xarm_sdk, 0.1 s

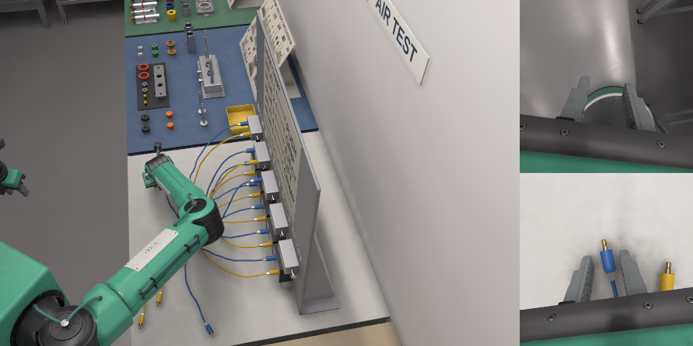R 722 70 17, 31 36 -88, 75 -66 0, 32. L 394 348 162, 25 8 -96, 34 -94 1, 40. Base. Camera -95 -759 1355, 58 31 -76, 47 -88 0
right.set_servo_cartesian([721.7, 70.2, 16.9, -179.7, -28.2, 48.3])
right.set_gripper_position(244)
left.set_servo_cartesian([394.5, 347.7, 162.3, 179.6, -15.3, 20.0])
left.set_gripper_position(307)
base.move(0.0, 0.0, 0.0)

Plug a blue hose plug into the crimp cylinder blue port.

right.set_servo_cartesian([721.6, 69.3, 15.7, -179.7, -28.1, 48.3])
right.set_gripper_position(198)
left.set_servo_cartesian([394.5, 347.6, 162.3, 179.7, -15.3, 20.0])
base.move(0.1, 0.0, 0.0)
